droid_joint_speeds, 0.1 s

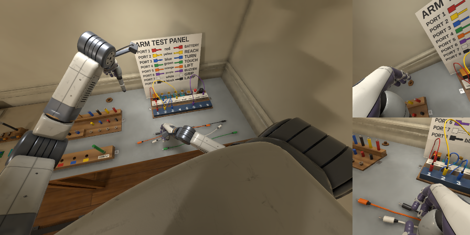R joints -11 23 -27 110 8 -44 56, 427 -97 50, 9 51 -86, 98 -18 0, 11, tips 18 29 106, 17 66 108, 7 43 74, -10 40 66, -21 39 59. L joints 64 7 -53 88 25 -99 53, 625 -13 356, 0 0 -100, -100 0 0, 96, tips 15 12 123, 21 -106 124, 4 -106 125, -13 -107 122, -28 -104 102. Torso joints 843. Base. Camera 112 -32 741, 48 -25 -84, -46 -89 0

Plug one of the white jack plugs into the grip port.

[0.04, -0.16, -0.05, -0.08, -0.13, -0.02, -0.01, 0.89, 0.000, 0.000, 0.000, 0.000, 0.000, 0.000, 0.000, 0.000, 0.000, 0.000, 0.000, 0.000, 0.000, 0.000, 0.000, 0.00, 0.00, 0.00, 0.00, 0.00, 0.00, 0.00, 0.00, 0.000, 0.000, 0.000, 0.000, 0.000, 0.000, 0.000, 0.000, 0.000, 0.000, 0.000, 0.000, 0.000, 0.000, 0.000, 0.000, 0.000, 0.000, 0.00]
